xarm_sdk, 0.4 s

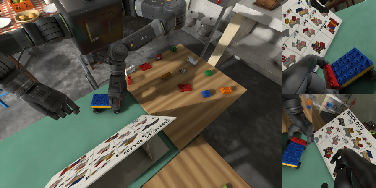R 437 -317 162, 0 0 -100, 83 56 0, 35, tips 15 12 112, 15 81 113, 6 43 74, -10 40 66, -22 39 60. L 440 -135 55, -2 -2 -100, -78 63 0, 56, tips 16 -15 124, 23 -86 126, 6 -84 125, -10 -43 56, -22 -41 51. Base. Camera 768 -229 592, -44 32 -84, 59 80 -1
right.set_servo_cartesian([437.4, -317.5, 161.6, 179.9, -0.2, 124.0])
right.set_gripper_position(310)
right.move_thumb(15.4, 12.3, 112.0)
right.move_index(15.3, 81.3, 112.8)
right.move_middle(6.1, 43.5, 73.9)
right.move_ring(-10.2, 40.2, 65.6)
right.move_little(-21.7, 38.9, 59.6)
left.set_servo_cartesian([440.2, -135.0, 54.5, 179.8, -1.9, -129.1])
left.set_gripper_position(492)
left.move_thumb(16.3, -14.6, 124.3)
left.move_index(22.7, -86.1, 126.4)
left.move_middle(5.5, -84.2, 125.0)
left.move_ring(-10.2, -42.6, 56.2)
left.move_little(-21.9, -41.3, 50.9)
base.move(0.0, 0.0, 0.0)

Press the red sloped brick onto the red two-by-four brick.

right.set_servo_cartesian([438.1, -317.3, 161.9, 179.9, -0.1, 124.0])
right.set_gripper_position(312)
right.move_index(15.3, 81.5, 113.2)
right.move_middle(6.1, 43.5, 73.6)
right.move_ring(-10.2, 40.2, 65.3)
right.move_little(-21.4, 39.0, 59.7)
left.set_servo_cartesian([440.3, -134.1, 58.8, 180.1, 0.2, -129.1])
left.set_gripper_position(372)
left.move_thumb(18.8, -52.2, 114.1)
left.move_index(22.0, -73.7, 126.1)
left.move_middle(5.3, -61.0, 119.9)
left.move_ring(-10.5, -42.1, 56.0)
left.move_little(-21.2, -40.5, 51.6)
base.move(0.1, 0.0, 0.0)
